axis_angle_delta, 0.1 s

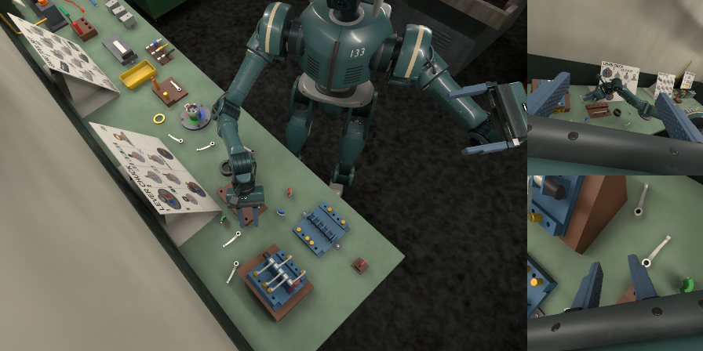R 638 -119 94, 55 23 -80, 36 -93 -2, 34. L 413 305 501, 44 -89 -7, -87 -44 22, 110. Base. Camera 888 92 1062, -39 -21 -90, -33 94 -7

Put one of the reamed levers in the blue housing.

right position: 1.2 -3.2 -1.2; rotation: -0.25 0.36 -0.90 7.0
left position: 0.0 0.0 0.0
base: 0.0 0.0 0.0
